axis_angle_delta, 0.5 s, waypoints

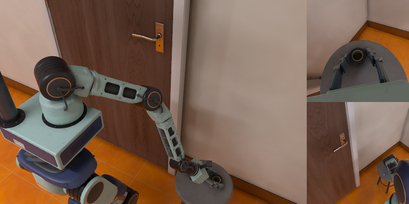R 429 -464 447, 51 -49 -71, -69 -72 1, 64. Camera -448 -639 1702, 64 39 -66, 51 -86 -1

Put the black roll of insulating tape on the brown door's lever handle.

position: 0.0 0.0 0.5; gripper: 4.4
